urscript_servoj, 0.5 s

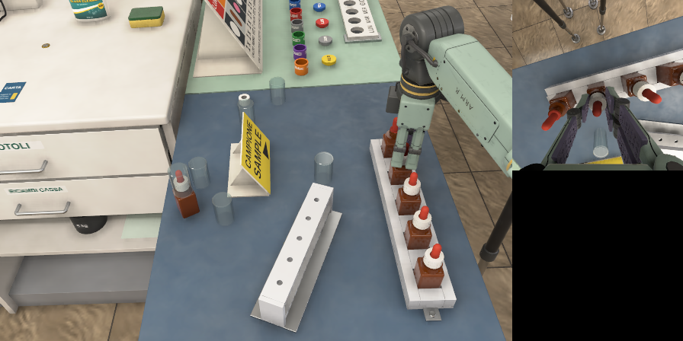R joints -78 103 54 142 53 100 125, 463 6 95, 0 -1 -100, 29 96 0, 26. Torso joints 616. Base. Camera 697 639 715, 5 -70 -71, -100 1 -8
servoj([-1.3527, 1.7933, 0.9392, 2.4783, 0.9281, 1.7462, 2.1795])
rq_move(201)
set_torso([0.616])
set_base([0.000, 0.000, 0.0000])

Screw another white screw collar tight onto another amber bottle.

servoj([-1.3541, 1.7857, 0.9412, 2.4834, 0.9331, 1.7492, 2.1880])
rq_move(166)
set_base([0.000, 0.000, -0.0001])
